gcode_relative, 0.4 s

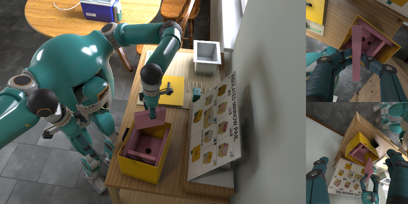R 404 -207 1223, 11 29 -95, -94 35 0, 126, tips 0 -75 146, 12 74 147, -12 74 147. L 434 59 1135, -9 7 -99, 81 -58 -11, 12, tips 0 14 144, 12 -15 146, -12 -15 146. Base. Camera 856 -391 1942, -43 47 -77, 74 67 0

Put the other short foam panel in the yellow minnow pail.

T2 G91 G1 X2.0 Y-4.7 Z-6.5 A0.0 B0.0 C0.0 S0.5
